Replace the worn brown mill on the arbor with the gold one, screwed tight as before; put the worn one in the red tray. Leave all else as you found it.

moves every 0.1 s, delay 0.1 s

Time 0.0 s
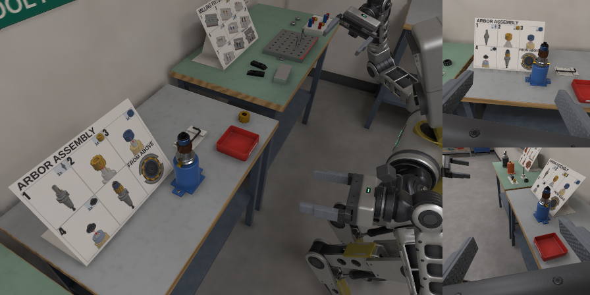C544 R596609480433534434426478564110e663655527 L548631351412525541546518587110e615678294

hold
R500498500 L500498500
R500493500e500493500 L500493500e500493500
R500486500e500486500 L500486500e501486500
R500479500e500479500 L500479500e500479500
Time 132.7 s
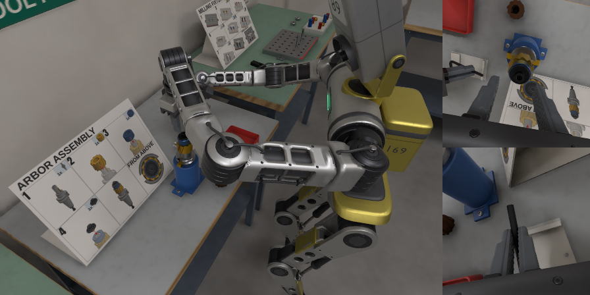C544 R471693463478567429417526550008e554659511 L474646422502599513457513411046e503610352

R499481494482504496500 L502493498506483496500
R498480494482504495500 L502494498506483496500
R498480494482503495500 L501494497506483496500
R498481494482503494500 L502495497505483495500
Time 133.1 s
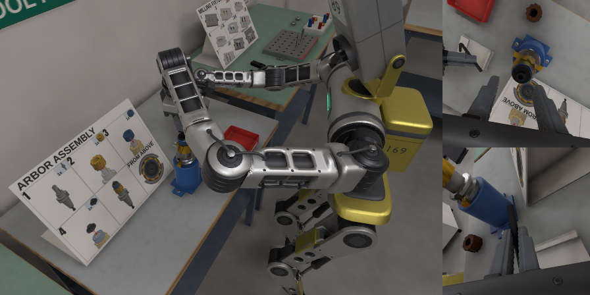C544 R470685461478548415423545545008e554661509 L474643421503597522481522404046e503611347

R498480494482504494500 L502495497505483495526e503499486
R497479493482504494500 L502496497505483496500
R497479493482503494500e499507490 L502496496506483496500
R497480493482503493500 L502496496506484495500
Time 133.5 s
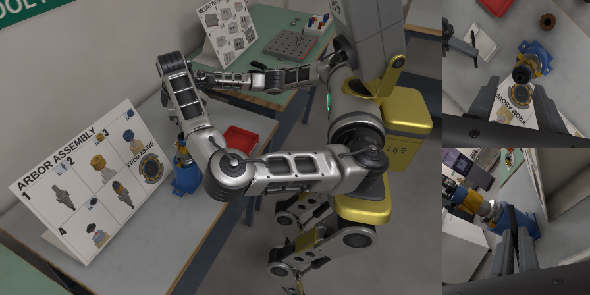C544 R469676458477526406430562534008e554663506 L475641420503595531508531405046e505611341

R496480493482503493500 L502496495505484494500
R496478493482503493500 L502497496505483494500
R496478492482503493500 L502498495505483494500
R495478491483503492500 L502498495505484494500
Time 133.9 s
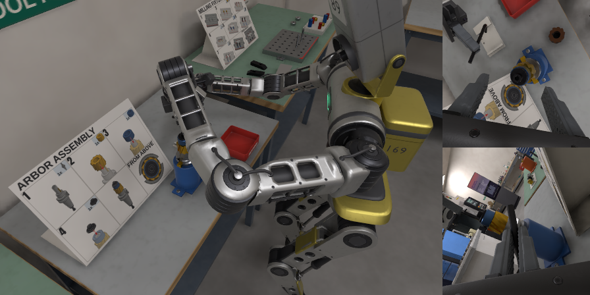C544 R467667455474503403439577519008e554666502 L476640418502592539533536413072e506612336

R495478491483503492500 L501497495505484494500
R495478492483503492500 L501497495505484494500
R494477491483503491500 L501498495505484494500
R494477491483503491500 L502499495506484494500
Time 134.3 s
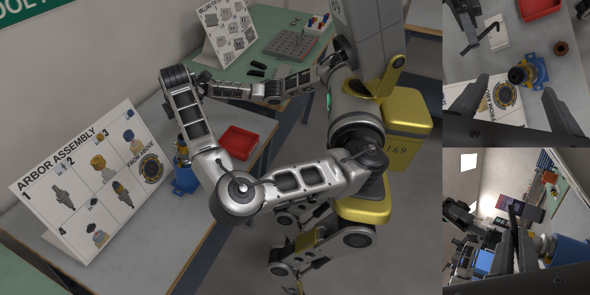C544 R465657451469483406450587501008e554669498 L477639416500589546556538427072e508614330

R494478491483503491500 L502499495506484494500
R493477490483503490500 L501499495505484493500
R492477489484503490500 L501499496505484493500
R492477489484503489500 L501500496506484493500
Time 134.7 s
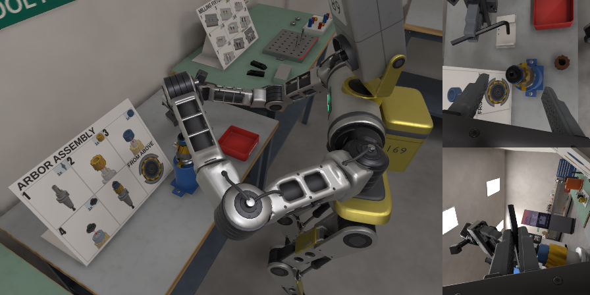C544 R462648447461466414463591481008e555673494 L477638414496585553576537446072e511615324

R492478489485503488500 L501500496506484493500
R491477488486503488500 L500500496506484493500
R491478487487504487500 L500500497507485493500
R490480485489505486500 L500500497507485492500e508502487
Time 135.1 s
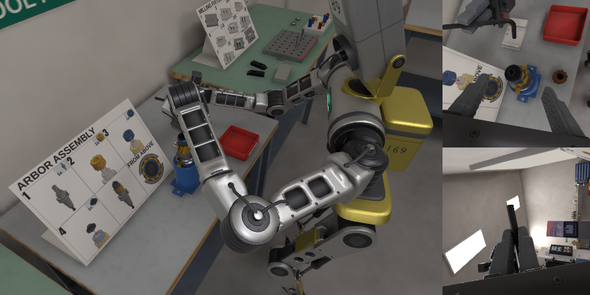C544 R458638442450457424479590463008e556676490 L478638412491580559589533469072e514617319

R490482485492507485500 L500500497507485492500
R490486486497508484500 L500501498507485492500
R490492488502510485500 L500502498506485493500
R493498492507510489500 L500502499506487493500
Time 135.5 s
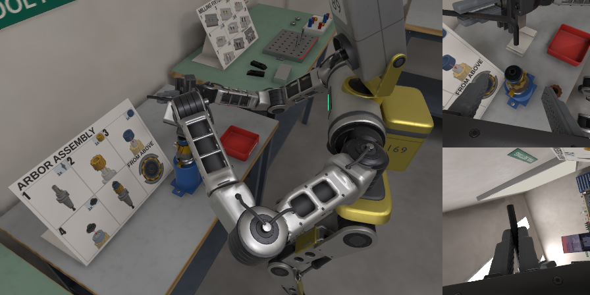C544 R455632436435465432493591459008e556674492 L478639411487576564596525490072e516618315

R496503495510509492500 L500502500506489493500
R497507497511508494500 L499502500506489494500
R497509499512507496500 L499502501507488494500
R498512501514507496500 L499503501507488493500
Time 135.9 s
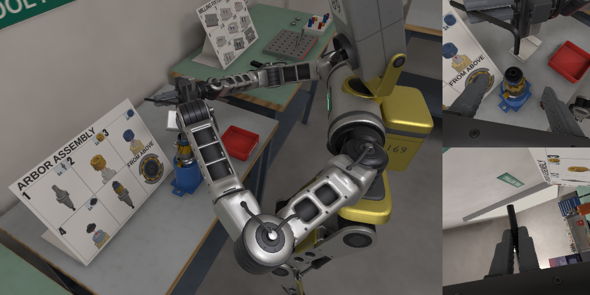C544 R453634433423483438499597475008e551651512 L477639411481570569598514512072e519620311

R498514502516508497500 L498504502508488492500
R498515503516508498500 L498504502508488492500
R498513502513506499500 L499503502506491494500
R499508501509503499500 L499501502503494497500
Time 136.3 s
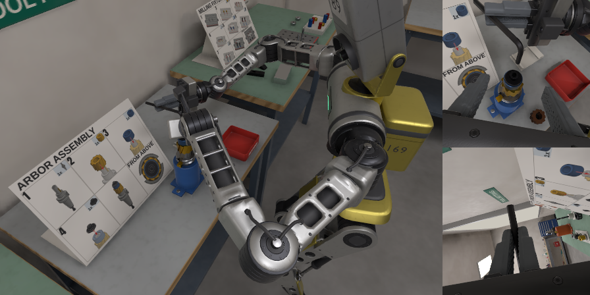C544 R452640434417497445499600496008e547629517 L477641412477565573596502529072e521622309

R499504500
L500500500501499500500
R500500499500500500500
hold
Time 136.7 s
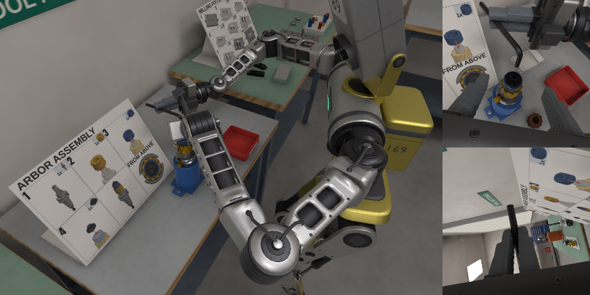C544 R452641434416500446500600500008e546627516 L476641412475564573595500532072e521622309

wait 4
R501500500
hold
hold
R500500499
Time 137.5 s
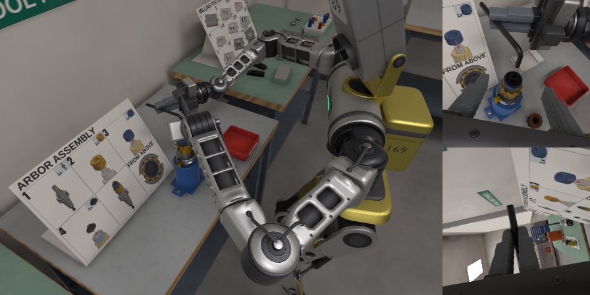C544 R452641434416500446500600500008e546627516 L476641412475564573595500532072e521622309

R500504496499499497500
R500509492498497495500
R500512490497496494500
R500513490497496494500
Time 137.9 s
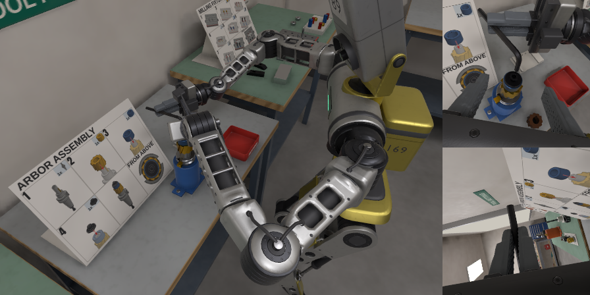C544 R452644431418503443506600498008e545628515 L476641412475564573595500532072e521622309

R500511493498497496500
R500508497
R499504498500497500500
R498502496500495500500
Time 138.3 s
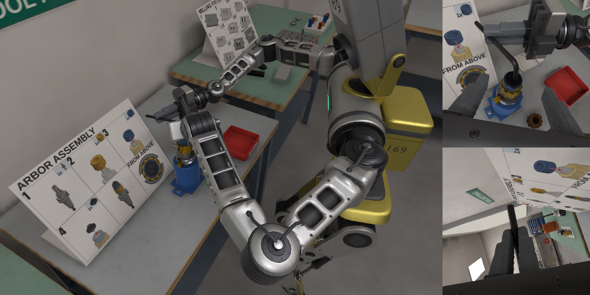C544 R452647429421505439510599496008e545631514 L477641412475564573595500532072e521622309

R497501496501495501500
R498500497501495502500
R498499497501495503500
R498498496501495504500
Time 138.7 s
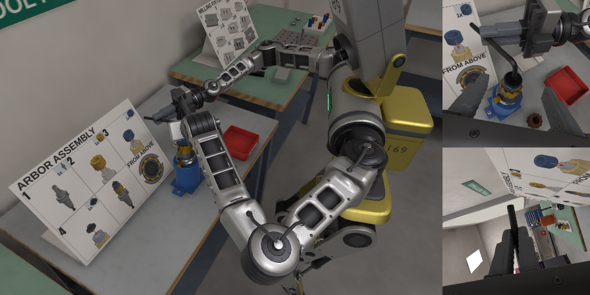C544 R451647428426504433508600497008e545637513 L476641412475564573595500532072e521622309

R498497496501495504500
R499498498501496504500
R500498498501497505500
R501499498502499507500
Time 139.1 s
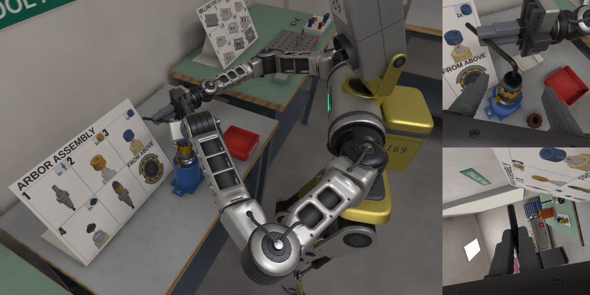C544 R451646426430501429503600499008e546645511 L477641412475564573595500532072e521622309

R501500501502502505500
R502501503501505503500
R502500504501506502500
R501499503501506501500
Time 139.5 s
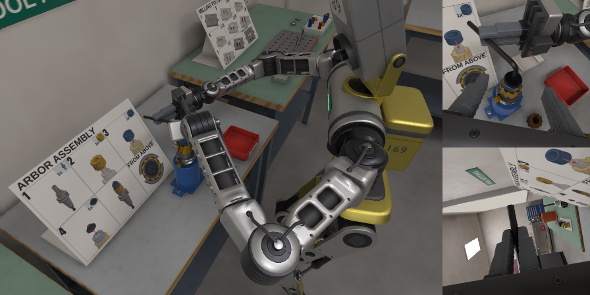C544 R452645427426499433498600500008e547644512 L477641412475564573595500532072e521622309

R502500504501505501500
R502500505500505501500
R502500504500505500500e498484504
R502500503501506500500
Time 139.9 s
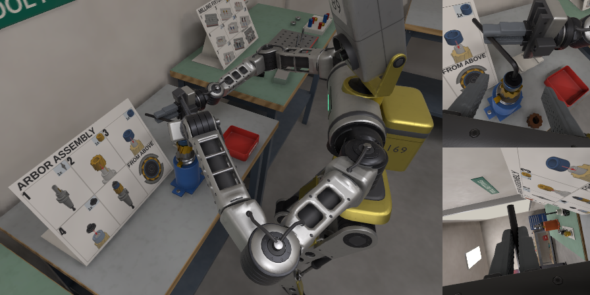C544 R452645429421498439498600500008e546638514 L476641412475564573595500532072e521622309

R502500503501506500500
R502500504500506500500
R502501505499507499500
R503501506499508498500
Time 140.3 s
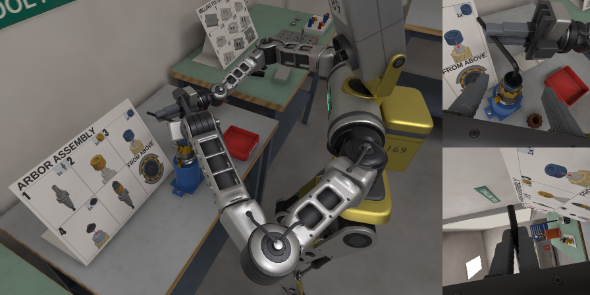C544 R453645431416499446499600500008e545633514 L476641412475564573595500532072e521622309

R503501506500508499500
R504501506500508499500
R504500506500509500500
R504500506500509500500
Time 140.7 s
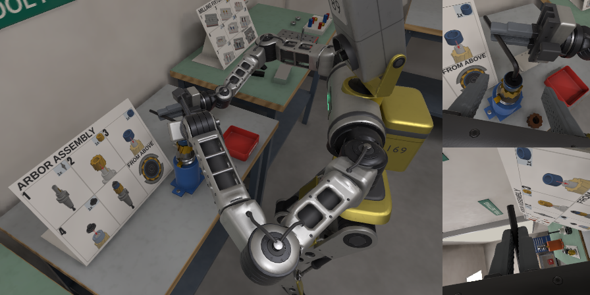C544 R454646433410499457499600500008e544630514 L476641412475564573595500532072e521622309

R504500506500508500500
R504501506500508500500e497495497
R504501504e498497498
Le499496501
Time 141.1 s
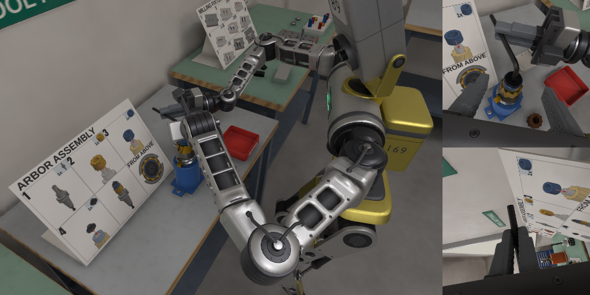C544 R455646434406499466499600500008e543628513 L476641412475564573595500532072e521622309

R502501502
hold
hold
R500500500500498500500 L500500500
R499499498500495500500 L500500500500499500500
